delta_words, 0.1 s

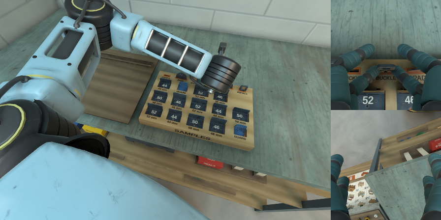R 464 277 -63, 0 100 0, -81 0 59, 112, tips 19 -66 131, 19 66 131, -19 66 131, -19 -66 131. L 168 400 410, 21 70 68, 96 -2 -28, 30, tips 19 23 131, 19 -23 131, -19 -17 131, -19 17 132. Base. Head 36 56. Camera 463, 0 83 56, 100 0 0

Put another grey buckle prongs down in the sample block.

R right 0 tipaway 0t500500500i500500500r500500500 L right 1 up 1 near 1 open 7t500503500i500497500m500497500r500504500 B500500500
